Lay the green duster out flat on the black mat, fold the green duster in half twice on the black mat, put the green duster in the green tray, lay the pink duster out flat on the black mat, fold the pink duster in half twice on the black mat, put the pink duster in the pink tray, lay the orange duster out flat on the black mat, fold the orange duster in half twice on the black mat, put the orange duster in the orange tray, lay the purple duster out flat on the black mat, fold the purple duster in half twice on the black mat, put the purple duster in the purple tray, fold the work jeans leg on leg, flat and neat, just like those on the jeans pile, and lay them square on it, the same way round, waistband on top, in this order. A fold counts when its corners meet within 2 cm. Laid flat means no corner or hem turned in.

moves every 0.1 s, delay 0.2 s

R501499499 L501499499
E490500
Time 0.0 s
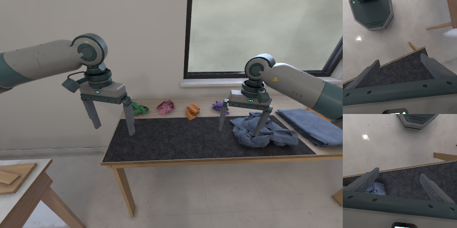C535 R568601363500600499403500525128e624555302 L448585346500600500403500525128e370536320 E515534

E466500
E433500
E401500
E378501
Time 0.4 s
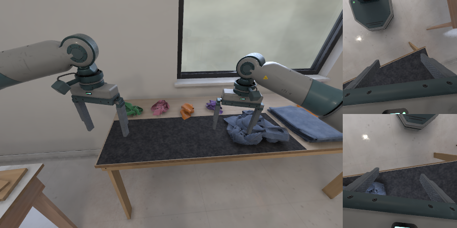C535 R551601370500600499401501513128e614555316 L434585339500600500401500513128e360536304 E508534

E370501
E379501
E404500
E440500
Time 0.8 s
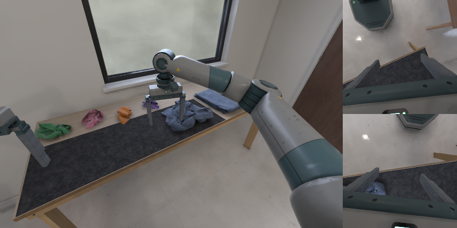C535 R472600376501600500408501462128e554555361 L387585291500600500408500461128e340536222 E478534

hold
hold
hold
hold
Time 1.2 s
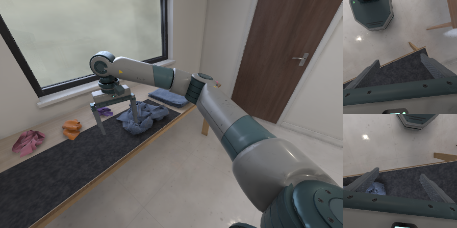C535 R443600367501600500418501443128e526555369 L376585266500600500418500443128e345536190 E466534

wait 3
B503500502
B509501505
B517502509
B525502512
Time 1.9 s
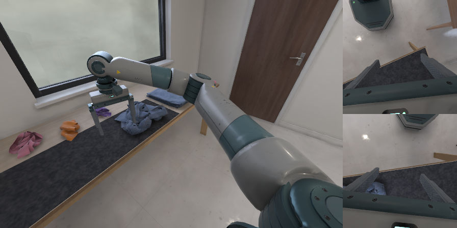C535 R442600367501600500418501443128e524555370 L376585266500600500418500443128e344536190 E466534

B531503516
B537504520
B542505522
R501498498 B546505525
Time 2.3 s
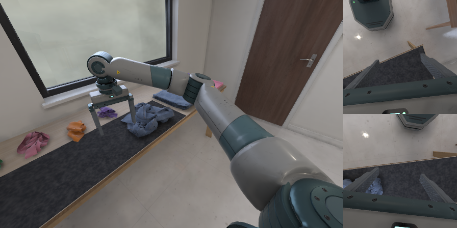C535 R442601367501600500418500443128e522555371 L376585266500600500418500443128e343536190 E466534

L501499499 B549506527
B552506528
L501499499 B554506528
B555506529
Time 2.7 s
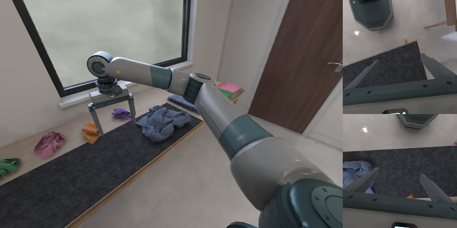C535 R442600367501600500418501443128e521555372 L376585266500600500418500443128e343536190 E466534

B555506529
B553506529
B550506527
B547506525
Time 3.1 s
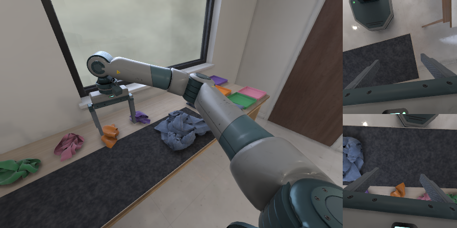C535 R442601366501600500418501443128e521555371 L376585265500600500418500443128e343536189 E466534

B543505523
B538504521
B532503517
B525503513
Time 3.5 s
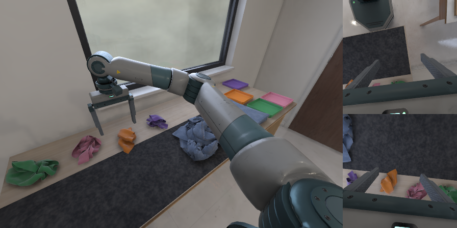C535 R442600366501600500418501443128e523555370 L376585265500600500418500443128e344536189 E466534

B518502510
B511501506
hold
hold
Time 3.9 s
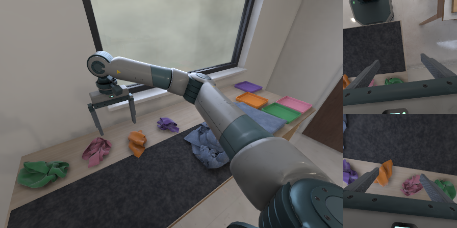C535 R443600366501600500418501443128e525555369 L376585265500600500418500443128e345536188 E466534

hold
hold
hold
E503501
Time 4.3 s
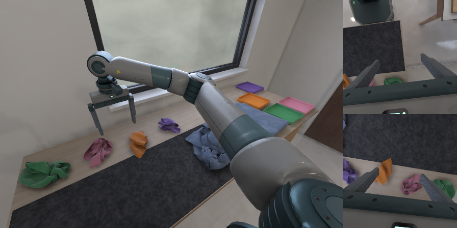C535 R442600366501600500418501443128e525555369 L376585265500600500418500443128e344536189 E466534

E521509
E551521
E584535
E604543
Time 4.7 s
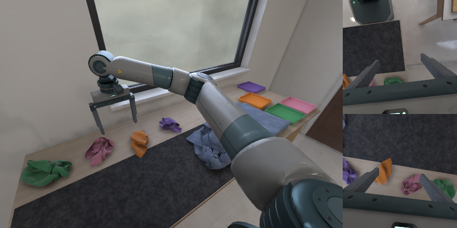C536 R448600369501600500415501447128e531555368 L378585271500600500415500447128e343535196 E468535

E606544
E587536
E554523
hold
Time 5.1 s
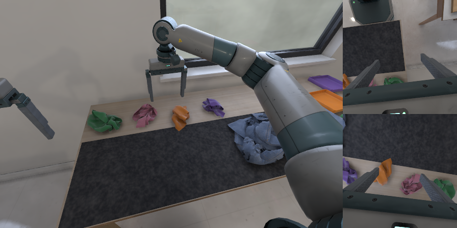C546 R511596380501600499401501486128e586551345 L406581319500600500401500486128e344531265 E492545

hold
hold
hold
hold
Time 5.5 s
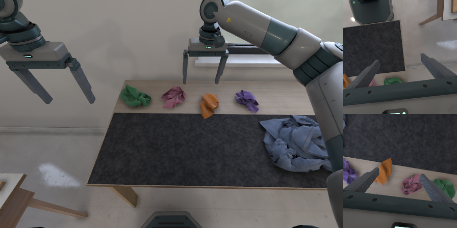C549 R531595378501600499400501499128e601550333 L419579332500600500400500499128e350530286 E500549

hold
L503504510501498500460
L504510523503496501460
L507518539504493502460
L509524551505491502488
L510528558506490502500
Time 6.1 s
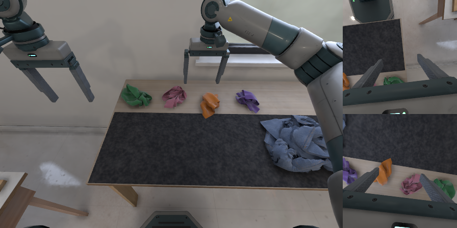C549 R531595378501600499400501500128e601550333 L420581336500600501400500497083e352531290 E500549

L510530561507490502500e523509532
L508529561507490502500
R501498498 L507528560508489502500
L506528560508489502500
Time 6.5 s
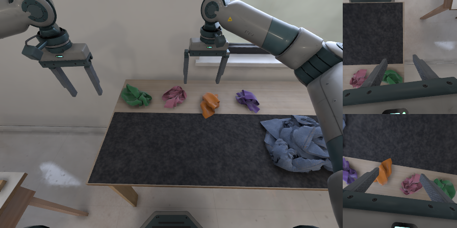C549 R531595378501600499400501500128e601550333 L423590354497600506401498486080e359533299 E500549

L506530559508489502500
L507532559507489502500e529513531
L509533558507489502500
L510531558508489503500
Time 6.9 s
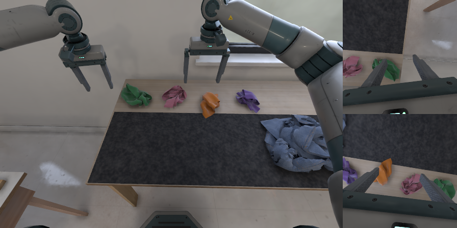C549 R531594378501600499400501500128e601549333 L424599373494599512403497475080e367537309 E500549

L509529557508489503500
L508527557508490502500
L507527558508490502500e539516529
L506528559508489502500
